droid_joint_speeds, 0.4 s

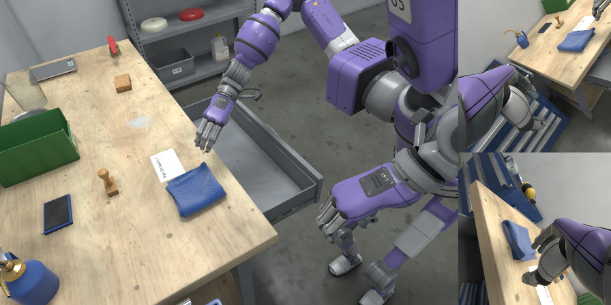R joints 30 132 -20 121 68 20 22, 519 -310 220, 52 4 -85, 59 70 40, 49, tips 15 15 125, 21 79 125, 4 79 125, -13 80 122. L joints 151 56 -78 122 95 -83 46, 450 127 326, 0 0 -100, -91 42 0, 38, tips 15 -20 124, 21 -73 125, 4 -73 125, -12 -74 122. Torso joints 300. Camera 715 290 767, -28 -67 -69, -88 47 -10

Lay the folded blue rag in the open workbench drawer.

[-0.69, 0.49, 0.38, -0.81, -0.91, 0.82, 1.13, 0.49, 0.000, 0.000, 0.000, 0.000, 0.000, 0.000, 0.000, 0.000, 0.000, 0.000, 0.000, 0.000, 0.00, 0.00, 0.00, 0.00, 0.00, 0.00, 0.00, 0.60, 0.000, 0.000, 0.000, 0.000, 0.000, 0.000, 0.000, 0.000, 0.000, 0.000, 0.000, 0.000, 0.002]
